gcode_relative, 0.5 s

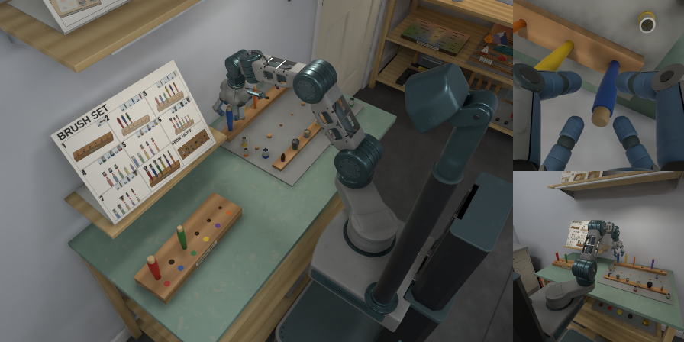R 715 -146 139, 28 -12 -95, 39 92 0, 56, tips 0 -37 157, 37 0 157, 0 38 158, -37 0 158. Base. Camera -86 751 1184, 39 -52 -76, -80 -60 0

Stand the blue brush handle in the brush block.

G91 G1 X0.4 Y0.3 Z-7.8 A0.0 B0.0 C0.0 S56.0
